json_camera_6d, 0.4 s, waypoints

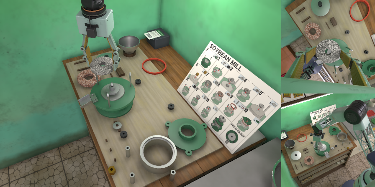R -171 -136 986, -1 68 73, 98 16 -14, 107. Base. Camera 835, 0 -70 -72
{"arm": {"position": [-0.171, -0.136, 0.986], "rotation": [0.217, -0.715, 0.665, 0.976, 0.162, -0.144], "gripper": 0.107}, "base": [0.000, 0.000, 0.000]}

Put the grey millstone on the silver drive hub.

{"arm": {"position": [-0.133, -0.069, 0.977], "rotation": [0.213, -0.704, 0.678, 0.977, 0.152, -0.149], "gripper": 0.096}, "base": [0.000, -0.001, 0.000]}
